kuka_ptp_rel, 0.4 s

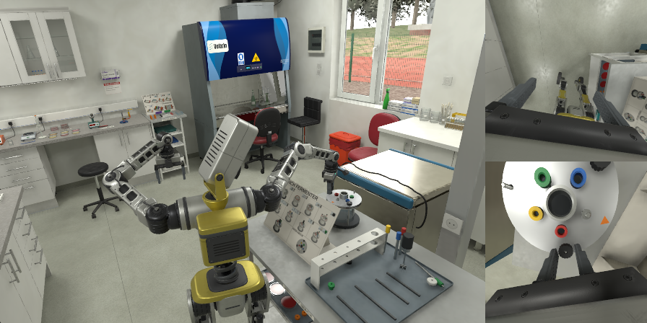R joints 119 38 127 53 34 67 -117, 353 -672 171, 0 0 -100, -72 69 0, 32. L joints 108 39 -74 98 -71 114 -115, 407 165 373, 0 0 -100, 0 -100 0, 110. Torso joints 486. Base. Camera -981 108 1004, 90 -20 -39, -24 -97 -7

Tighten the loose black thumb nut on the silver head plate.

R: PTP_REL {A1 2.81, A2 2.40, A3 5.25, A4 0.23, A5 -8.18, A6 -2.34, A7 -34.20}
L: PTP_REL {A1 0.01, A2 0.01, A3 0.00, A4 -0.07, A5 0.00, A6 0.02, A7 -0.07}
